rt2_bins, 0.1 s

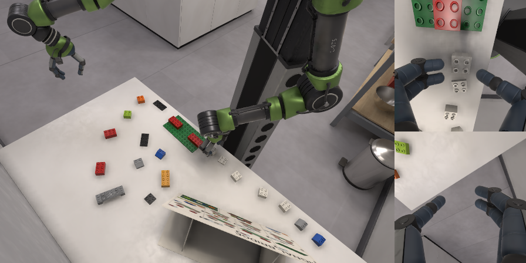R 646 -227 964, -1 0 -100, 100 1 -1, 46, tips 0 -33 146, 12 31 146, -12 31 146. L 159 154 792, 0 0 -100, -91 -42 0, 45, tips 0 32 130, 12 -30 130, -12 -30 130. Base. Camera 488 618 1629, -28 -54 -80, -94 33 11

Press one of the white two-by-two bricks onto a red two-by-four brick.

0 128 128 128 128 128 128 161 128 128 128 128 128 128 128 128 128 128 128 126 128 128 128 211 128 124 128 128 131 128 128 131 128 128 128 128
